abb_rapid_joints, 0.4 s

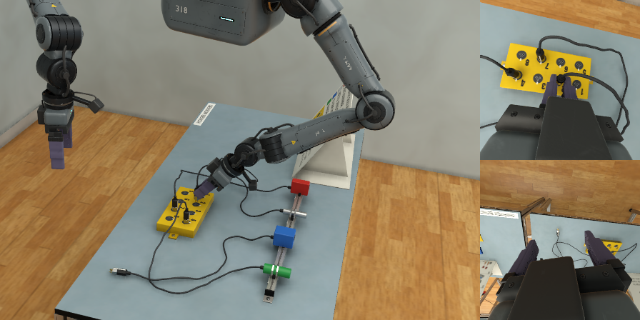R joints 98 23 -113 87 -70 8 -144, 531 -133 325, 0 1 -100, -88 -47 -1, 94. L joints 0 48 -76 111 -8 -24 11, 146 45 75, 12 -63 -77, -98 -19 0, 15. Torso joints 676. Base. Camera 1582 741 1069, -81 -33 -48, -42 91 8
T_ROB_R: MoveAbsJ [97.7,22.9,-112.8,86.8,-70.0,8.3,-144.2], vmax, fine, tool0;
T_ROB_R: g_MoveTo 94.0;
T_ROB_L: MoveAbsJ [0.4,48.2,-76.3,111.5,-8.0,-23.9,11.3], vmax, fine, tool0;
T_ROB_L: g_MoveTo 15.0;
Set_torso [675.5];
Set_base [0.0,0.0,0.0];

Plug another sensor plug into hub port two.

T_ROB_L: MoveAbsJ [0.4,48.0,-76.1,110.9,-8.5,-23.5,12.2], vmax, fine, tool0;
T_ROB_L: g_MoveTo 0.0;
Set_base [-0.1,0.0,0.0];
